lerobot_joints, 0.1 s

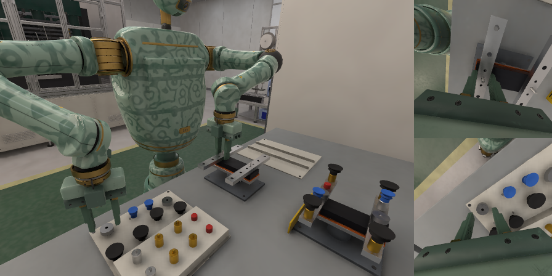R joints 102 81 -124 116 -123 76 -142, 353 -414 41, 1 0 -100, 38 93 0, 41. L joints 96 6 -107 100 113 -88 30, 379 -29 85, 0 1 -100, 100 1 0, 26. Torso joints 365. Base. Camera 754 -508 393, -63 67 -38, 72 69 2
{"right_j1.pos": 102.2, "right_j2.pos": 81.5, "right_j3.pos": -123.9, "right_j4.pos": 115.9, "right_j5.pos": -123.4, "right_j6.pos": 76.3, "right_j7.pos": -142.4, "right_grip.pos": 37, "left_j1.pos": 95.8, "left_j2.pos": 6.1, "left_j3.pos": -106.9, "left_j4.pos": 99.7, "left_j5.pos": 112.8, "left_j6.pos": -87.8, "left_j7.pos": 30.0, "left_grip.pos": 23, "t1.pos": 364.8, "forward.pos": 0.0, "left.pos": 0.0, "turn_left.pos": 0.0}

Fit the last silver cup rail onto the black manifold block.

{"right_j1.pos": 102.2, "right_j2.pos": 81.4, "right_j3.pos": -123.9, "right_j4.pos": 115.9, "right_j5.pos": -123.4, "right_j6.pos": 76.3, "right_j7.pos": -142.4, "right_grip.pos": 37, "left_j1.pos": 95.7, "left_j2.pos": 6.1, "left_j3.pos": -107.0, "left_j4.pos": 99.7, "left_j5.pos": 112.6, "left_j6.pos": -87.7, "left_j7.pos": 30.1, "left_grip.pos": 33, "t1.pos": 364.7, "forward.pos": -0.1, "left.pos": 0.0, "turn_left.pos": 0.0}
